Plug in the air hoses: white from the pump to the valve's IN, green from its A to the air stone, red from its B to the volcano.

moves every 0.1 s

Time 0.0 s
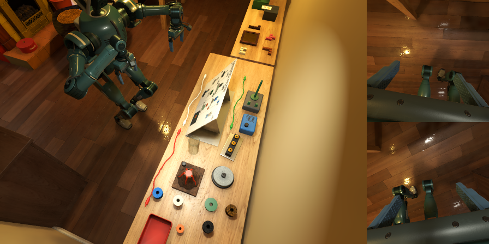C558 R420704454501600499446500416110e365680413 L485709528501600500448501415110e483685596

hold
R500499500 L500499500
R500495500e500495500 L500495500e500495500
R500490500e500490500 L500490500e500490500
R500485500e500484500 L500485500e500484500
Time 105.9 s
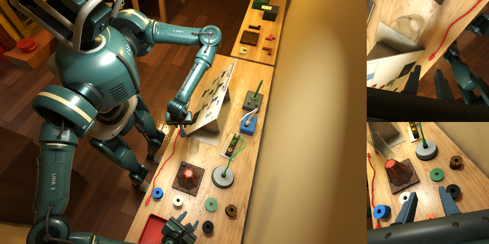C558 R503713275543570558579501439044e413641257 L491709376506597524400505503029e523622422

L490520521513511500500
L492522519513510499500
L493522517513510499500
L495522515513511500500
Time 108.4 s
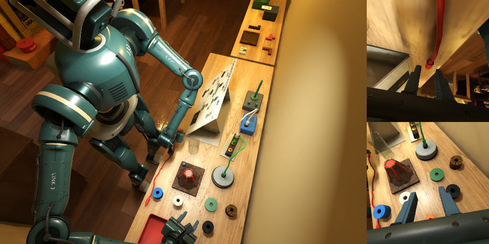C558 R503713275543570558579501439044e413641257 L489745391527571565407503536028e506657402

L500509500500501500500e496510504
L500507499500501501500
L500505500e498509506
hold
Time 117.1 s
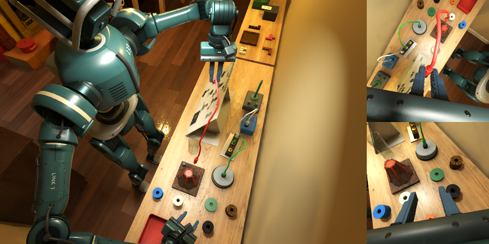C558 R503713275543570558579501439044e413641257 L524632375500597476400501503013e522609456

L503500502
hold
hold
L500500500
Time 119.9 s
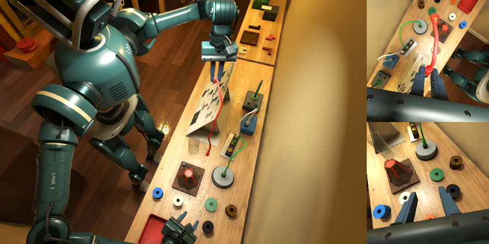C558 R503713275543570558579501439044e413641257 L524632375500597476400501503013e522609457

hold
hold
hold
hold
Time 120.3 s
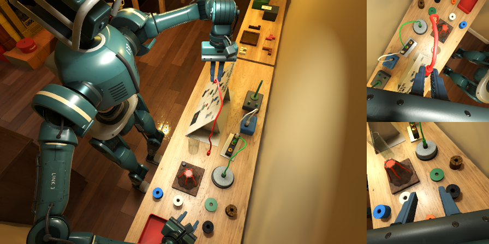C558 R503713275543570558579501439044e413641257 L524632375500597476400501503013e522609457

hold
hold
hold
hold
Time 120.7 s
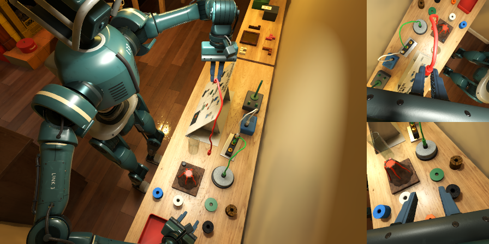C558 R503713275543570558579501439044e413641257 L524632375500597476400501503013e522609457

hold
hold
hold
hold
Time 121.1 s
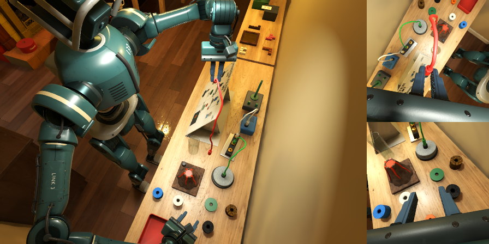C558 R503713275543570558579501439044e413641257 L524632375500597476400501503013e522609457

hold
hold
hold
hold
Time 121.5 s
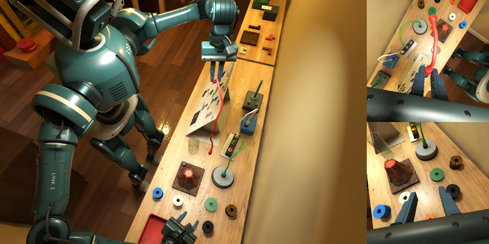C558 R503713275543570558579501439044e413641257 L524632375500597476400501503013e522609457

hold
hold
hold
hold
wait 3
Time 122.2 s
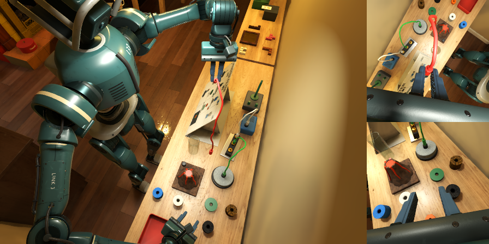C558 R503713275543570558579501439044e413641257 L524632375500597476400501503013e522609457

R500499501
R500498503500501500500
R499496506500502500500
R498495509500503500500
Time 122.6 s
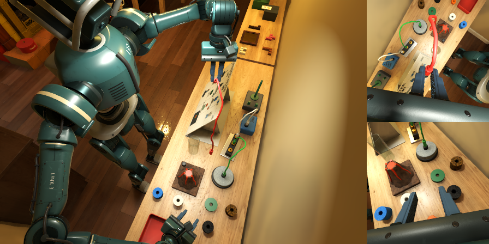C558 R503712277544570557578501438044e412640257 L524632375500597476400501503013e522609457

R498493512500504500500
R499491515500505500500
R499489518500506500500
R499488521500506500500
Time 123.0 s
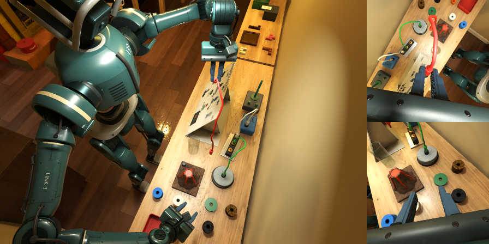C558 R503709283548570554574501433044e408638256 L524632375500597476400501503013e522609457

R499489522500507500500
R500489523500507500503
R500490523500507500500
R501489524500507500500
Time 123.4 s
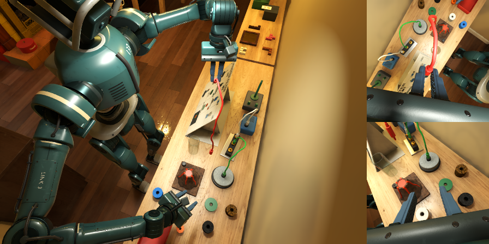C558 R503704292553570548567501425047e405635255 L524632375500597476400501503013e522609457

R502491524500507500496
R503491523501507500500
R503493523501507501500
R504494522500508501500
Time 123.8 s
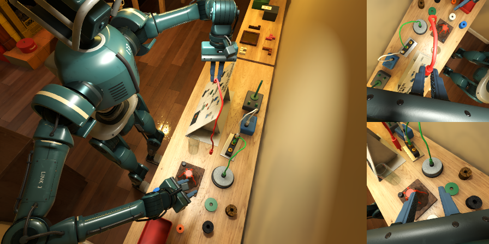C558 R504701302557570543559502419043e406633255 L524632375500597476400501503013e522609457

R506494522500508500500
R506496523500507500500e513501500
R507497522500507500500
R509499521500508500503
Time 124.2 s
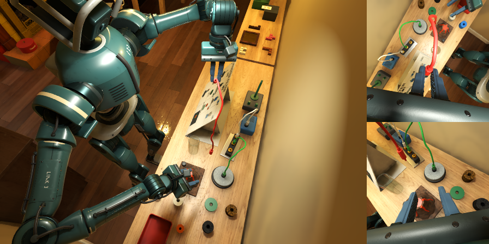C558 R507699312562570535548501413043e411634255 L524632375500597476400501503013e522610457

R509500521499508501500
R510500522498508501495
R511499524498509501500
R511500524498509501497
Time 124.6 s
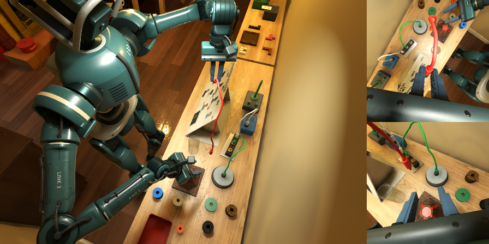C558 R511699320564572527539500408041e419640257 L524632375500597476400501503013e522610456

R511500524498508500500
R512500523498508500500
R511500522498509501500
R511500520498509501500
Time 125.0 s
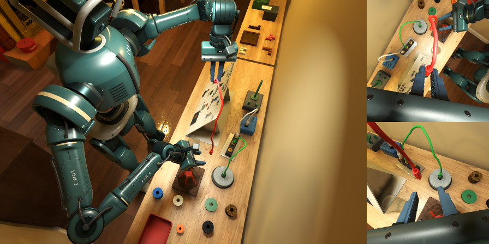C558 R516699330567573517527497404040e431647262 L524632375500597476400501503013e522610456

R510500518497508501503
R510500515498507501494
R511500511499505500500
R513501507499502500493e515500509
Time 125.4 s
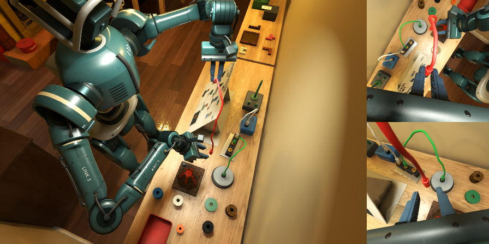C558 R522699336567574508517495402031e441652269 L524632375500597476400501503013e522610456

R513501504
R512500502
R509500500
R506500499
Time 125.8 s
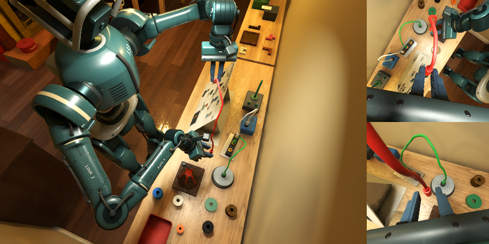C558 R526699337567574507517494402031e445651271 L524632375500597476400501503013e522609457

hold
R501500501
hold
hold
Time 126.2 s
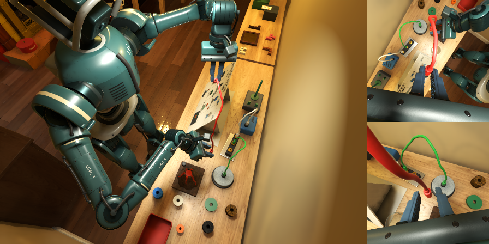C558 R527699337567574508517494402031e445651271 L524632375500597476400501503013e522609457

R500500500500500500487
hold
hold
hold
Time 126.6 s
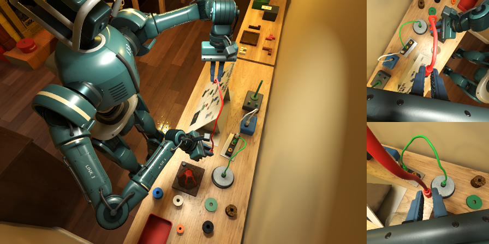C558 R527699337567574508517494402018e445651271 L524632375500597476400501503013e522609457

R500500500500500500494
hold
R500500500500500500493
R500500500500500500493
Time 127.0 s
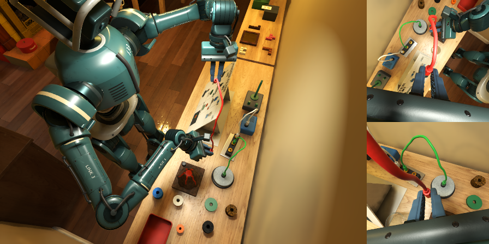C558 R527699337567574508517494402013e445651271 L524632375500597476400501503013e522609457

R500500500500500500493
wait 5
R501501500
R502501501 L501502500500499500500
R504502503501500500500 L502504500
R507503505501499500500 L503506501500499500500
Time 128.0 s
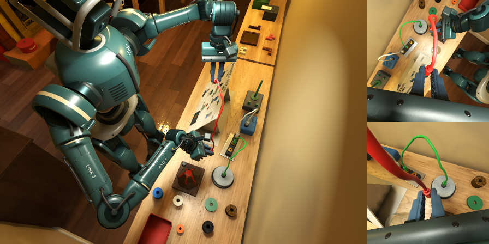C558 R527700338567574508517495402013e446652272 L525633375501597476400501502013e522610457

R510505507501499500500 L504508501500499500500
R513506508501499500500 L504511500500498500500
R514507509502498500500 L505512500
R515507509502498500500 L505512500499498500500
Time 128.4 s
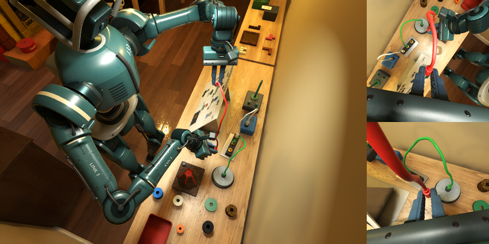C558 R533702341567574511519497402013e449653275 L526637375501597476400501500013e522612458

R515508510502498500500 L506513501e499503505
R515509510501498500500 L506514501500498500500
R514510509501498500500 L506513501500498500500
R514510509502498500500 L506513500500498500500
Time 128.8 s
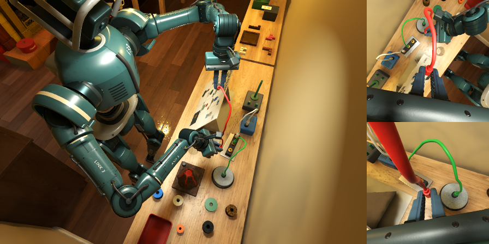C558 R539706345566574514522499402013e453655279 L529643375501597476400501497013e522614459

R514509509502498500500 L506513500500498500500
R513510509502498500500 L506513501500498500500
R513510510 L505513501500498500500
R513511509501498500500 L505513501500498499500
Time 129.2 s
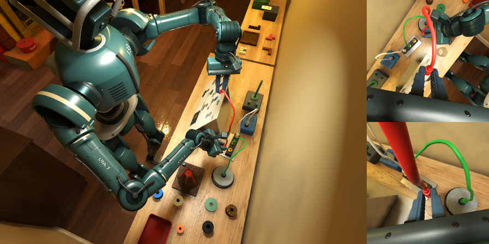C558 R544710348566573518525501403013e457657284 L531647376502597476400501495013e522617460

R514511509e510501512 L506513500500498499500
R514511509500498499500 L506513500500498500500
R514511509500498500500 L506513501500498500500
R513512509500497500500 L506513501500498500500
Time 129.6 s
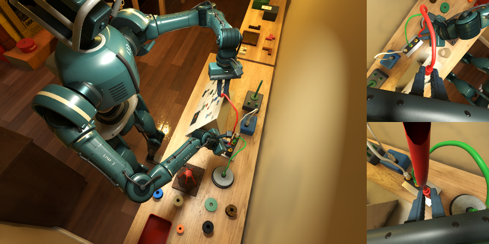C558 R551715352565573520527502404013e461658289 L534654376503597476400501491013e522619461

R513513509500497500500 L506513501500498500500
R511514508500497500500 L506513501500498500500
R508515505500498500500 L506513501500498500500
R505516503500498500500 L506513500500498500500
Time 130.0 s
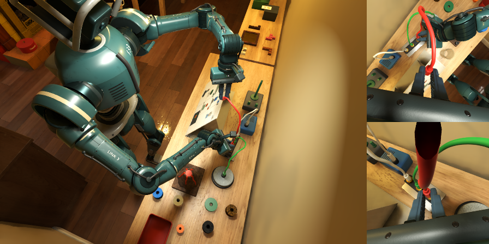C558 R555720356564573523531502405013e464660295 L536659376504597476401501489013e522622461

R503516503 L505512500500498500500
R503515502500499500500 L504511500500498500500
R502513501 L504509501
R501511500 L504507500499499500500
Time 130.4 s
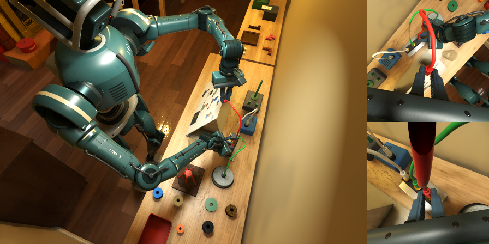C558 R557727357564573524533502406013e465662299 L538664376504597477401501486013e521624462

R500508499 L502505500
R500504500500499500500 L501503500
R500502500
hold
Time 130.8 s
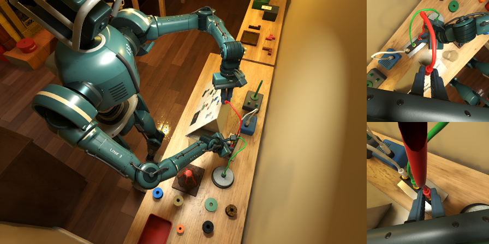C558 R557730357564573525534502406013e464663299 L539665376504597476401501485013e521625462

R500500500
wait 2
R501501500
R501503500
R501504501
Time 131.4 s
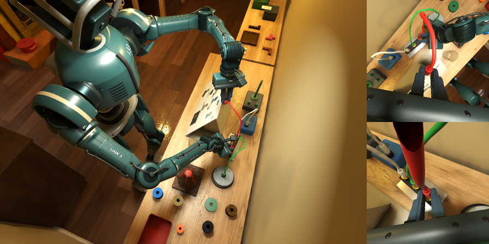C558 R557730356564573525534502406013e465663300 L539665376504597476401501485013e521625462

R500503501
hold
hold
hold
R500501499
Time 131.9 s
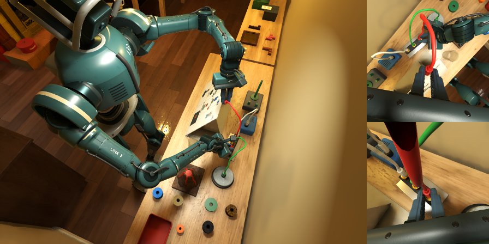C558 R557731357564573525534502406013e465663300 L539665376504597476401501486013e521625462

hold
R501502499
R501503500
R500504501
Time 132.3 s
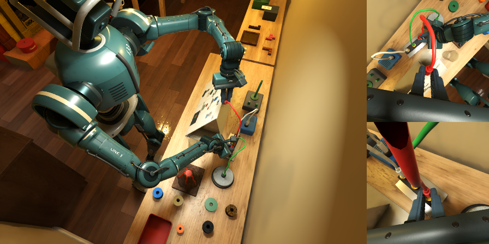C558 R557732356564573525534502406013e465664301 L539665376504597476401501485013e521625462

R500504500
R500504500
R500504500
R500504500
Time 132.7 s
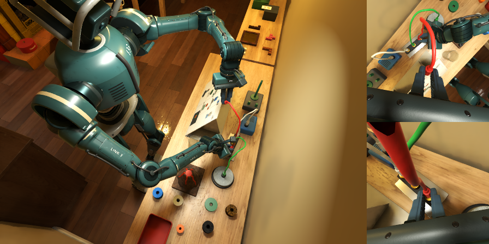C558 R557733357564573525534502406013e464664301 L539665376504597476401501485013e521625462

R500505500
R500506500
R500506500
R500506500e502499502
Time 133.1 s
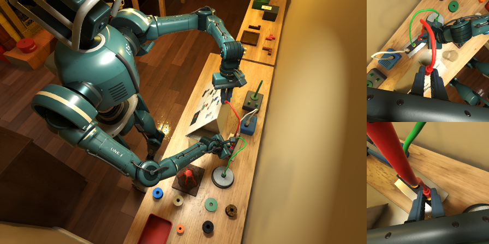C558 R557734357564573525534502406013e464665302 L539665376504597476401501485013e521625462

R501506500
hold
hold
R500505500
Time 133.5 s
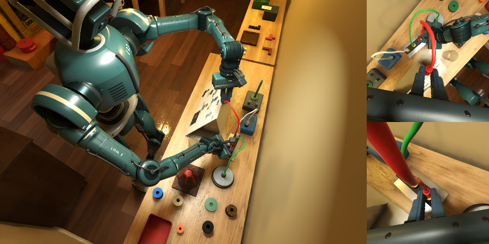C558 R557734357564573525534502406013e465664302 L539665376505597476401501485013e521625462

hold
hold
R501503500
R501502500
R500500500
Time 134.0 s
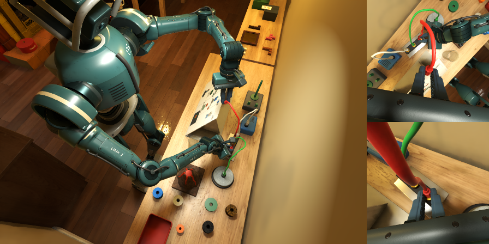C558 R557734357564573525534502406013e465664302 L539665376504597476401501485013e521625462

R500499500
R500498500
hold
R501497500
hold
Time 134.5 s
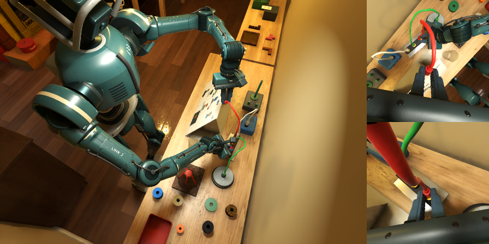C558 R557734357563573525534502406013e465664302 L539665376504597476401501485013e521625462

hold
hold
R500499500
R500500500500500499514
R500500500500500499509
